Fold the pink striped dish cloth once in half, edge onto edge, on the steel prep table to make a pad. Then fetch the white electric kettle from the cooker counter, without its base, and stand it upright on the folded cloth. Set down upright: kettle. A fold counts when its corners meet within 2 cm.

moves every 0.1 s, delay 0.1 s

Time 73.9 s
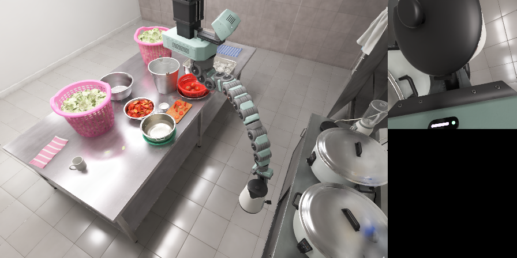C548 R600815405517595474426530560024e575711468

B491462417
R499495496496500501500 B491461416
B491460415
R499496500499500503500 B491460414
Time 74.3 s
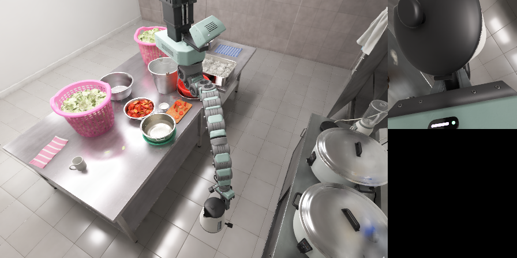C548 R536815373510595471444529577024e528711441

B491460413
R497495498498500502500 B491460413
B490460414
B490460414
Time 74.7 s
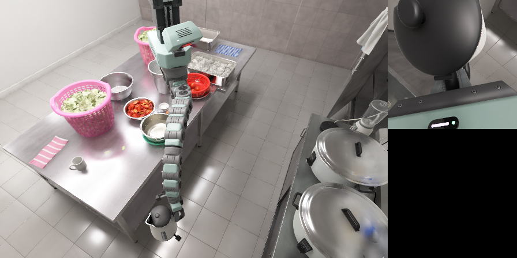C548 R464815359502595470466529589024e475711426

R498495499 B491460414
R499496499500501503500 B491460415
R500496498499500502500 B491461417
B491462418
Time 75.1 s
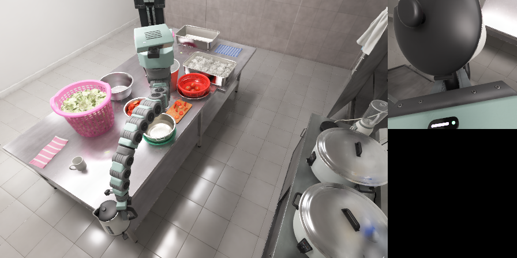C548 R393815363495595469490531595024e419711426

B492462419
B492463420
B492464422
R499496501502500502500 B492465425
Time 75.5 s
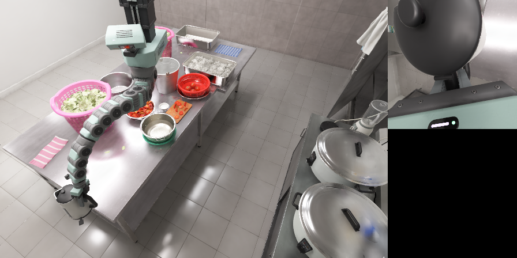C548 R327815384488595471514531594024e368711439

B493466428
R496495499501500504500 B493468430
B493469433
B493470436
